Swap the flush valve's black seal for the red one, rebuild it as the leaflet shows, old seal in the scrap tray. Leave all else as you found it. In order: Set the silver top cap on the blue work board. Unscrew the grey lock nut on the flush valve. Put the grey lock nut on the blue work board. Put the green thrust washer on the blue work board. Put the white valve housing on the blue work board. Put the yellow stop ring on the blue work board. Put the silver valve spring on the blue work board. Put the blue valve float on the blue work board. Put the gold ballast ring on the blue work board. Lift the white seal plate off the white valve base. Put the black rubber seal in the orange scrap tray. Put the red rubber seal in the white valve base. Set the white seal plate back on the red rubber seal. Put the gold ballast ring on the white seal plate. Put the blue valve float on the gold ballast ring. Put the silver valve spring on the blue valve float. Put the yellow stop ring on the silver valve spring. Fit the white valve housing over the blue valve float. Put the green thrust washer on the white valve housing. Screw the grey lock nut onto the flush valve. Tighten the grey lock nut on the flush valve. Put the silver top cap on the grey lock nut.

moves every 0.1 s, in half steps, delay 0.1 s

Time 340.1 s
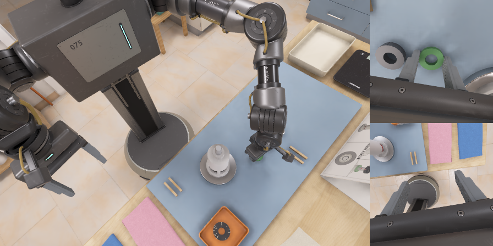C562 R434613279520596483435500424080e357541289 L544705316500600500418500443040e542604370

L502422502
L500408502
L496404504
L492406504
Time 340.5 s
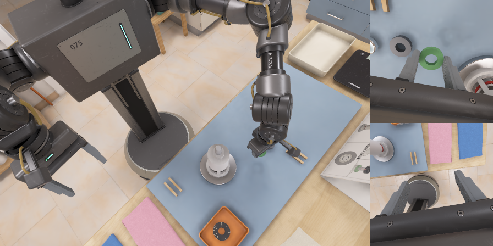C562 R433613279520596483435500424080e357541289 L544690316500600499418500443040e543594373

L492406504
L488404504
L484402504e486432512
L476404504
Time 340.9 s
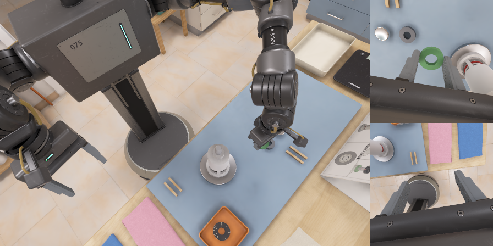C562 R434613279520596483435500424080e357541289 L542671317500600499418500443040e542581376

L468408502e474430508
L458416498e468434502
L448430491e464444494
L432452483
